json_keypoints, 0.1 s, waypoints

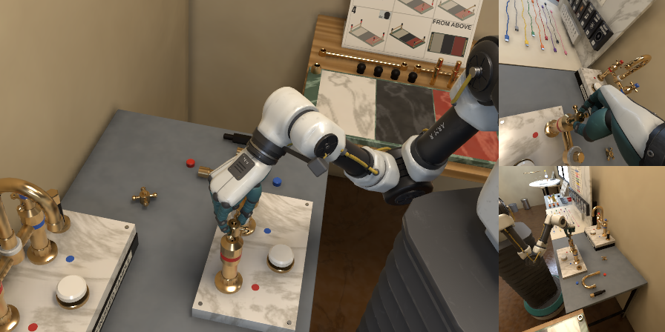R 388 -229 212, 1 1 -100, 92 40 2, 8, tips 15 31 124, 15 63 125, 6 45 62, -10 43 56, -22 42 51. Base. Camera 551 370 938, -21 -70 -69, -97 21 8
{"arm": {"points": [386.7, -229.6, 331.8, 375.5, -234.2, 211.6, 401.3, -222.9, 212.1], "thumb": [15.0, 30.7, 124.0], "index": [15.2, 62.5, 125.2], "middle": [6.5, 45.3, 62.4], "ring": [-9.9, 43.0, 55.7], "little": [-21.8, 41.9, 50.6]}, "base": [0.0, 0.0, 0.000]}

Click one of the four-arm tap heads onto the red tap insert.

{"arm": {"points": [386.7, -228.3, 327.3, 378.0, -232.2, 207.3, 396.4, -224.4, 207.3], "thumb": [17.2, 50.1, 117.1], "index": [18.1, 44.2, 119.0], "middle": [6.4, 45.3, 62.4], "ring": [-10.0, 43.2, 55.5], "little": [-21.2, 41.0, 51.2]}, "base": [0.0, 0.2, 0.000]}
